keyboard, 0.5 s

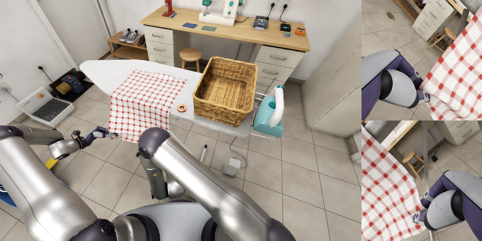R -107 729 373, -75 30 59, 66 20 73, 0, tips 17 43 137, 23 55 138, 6 55 140, -12 53 134. L -386 724 459, 90 39 20, 33 -30 -90, 0, tips 16 -45 138, 23 -56 138, 6 -53 139, -12 -52 134. Camera 1436, 0 79 61, 100 0 0

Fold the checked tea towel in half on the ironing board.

R> a2 r10 s8 k6 q1 L> a2 r6 s4 k1 q1
